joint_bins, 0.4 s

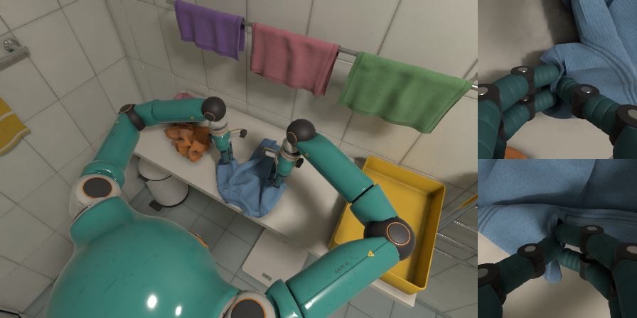R joints 112 56 -66 102 -76 89 -132, 479 -59 935, -7 19 -98, 91 40 1, 0, tips 0 -6 143, 12 7 145, -12 7 145. L joints 93 59 -46 113 -92 101 -70, 478 132 902, 5 -11 -99, -79 -62 2, 0, tips 0 8 144, 12 -7 145, -12 -7 146. Torso joints 384. Base. Camera 35 -258 1667, 48 37 -79, 58 -81 -2

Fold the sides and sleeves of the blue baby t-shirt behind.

124 142 130 139 124 132 91 0 128 128 128 128 128 128 128 128 128 135 136 116 129 134 125 145 0 128 128 128 128 128 128 128 128 128 128 128 128 128
